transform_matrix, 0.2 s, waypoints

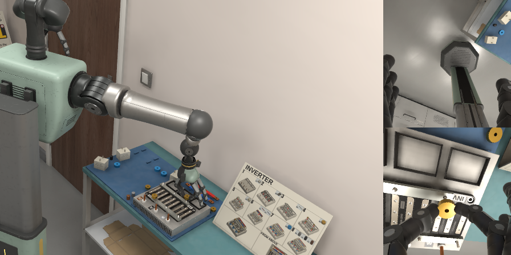R 307 -538 108, -3 -11 -99, -12 -99 11, 17, tips 0 -19 144, 23 78 145, 0 16 145, -23 78 145. L 438 209 547, 0 0 -100, 0 -100 0, 126, tips 0 76 145, 23 -74 147, 0 -74 147, -23 -74 147. Base. Camera -1084 -878 1239, 84 22 -49, 33 -93 14
right matrix: 0.992 -0.120 -0.026 0.307 -0.122 -0.987 -0.106 -0.538 -0.013 0.109 -0.994 0.108; gripper: 0.017; thumb: 0.000 -0.019 0.144; index: 0.023 0.078 0.145; middle: 0.000 0.016 0.145; ring: -0.023 0.078 0.145
left matrix: 1.000 0.001 -0.002 0.438 0.001 -1.000 0.001 0.209 -0.002 -0.001 -1.000 0.547; gripper: 0.126; thumb: 0.000 0.076 0.145; index: 0.023 -0.074 0.147; middle: 0.000 -0.074 0.147; ring: -0.023 -0.074 0.147
base: 0.000 0.000 0.000

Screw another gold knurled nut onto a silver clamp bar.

right matrix: 0.992 -0.120 -0.026 0.308 -0.123 -0.987 -0.106 -0.537 -0.013 0.109 -0.994 0.104; gripper: 0.002; thumb: 0.000 0.005 0.132; index: 0.023 0.077 0.145; middle: 0.000 -0.018 0.126; ring: -0.023 0.079 0.145
left matrix: 1.000 0.001 -0.001 0.438 0.001 -1.000 0.001 0.209 -0.001 -0.001 -1.000 0.547
